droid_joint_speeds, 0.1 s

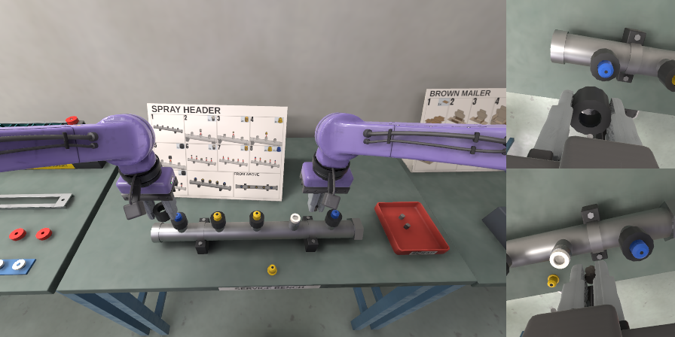R joints 131 39 53 112 -39 -85 83, 457 -151 165, 0 1 -100, -1 -100 -1, 11. L joints 148 44 37 120 -35 -82 74, 426 205 182, 0 0 -100, 0 -100 0, 36. Torso joints 727. Base. Head 0 46. Camera 131 0 625, 70 0 -72, 0 -100 0

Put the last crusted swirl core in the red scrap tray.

[0.10, 0.53, -0.15, 0.13, -0.13, -0.22, -0.20, 1.00, 0.00, -0.01, 0.00, 0.00, 0.00, 0.00, 0.00, 1.00, 0.001, 0.000, 0.000, 0.00, 0.00, 0.00]
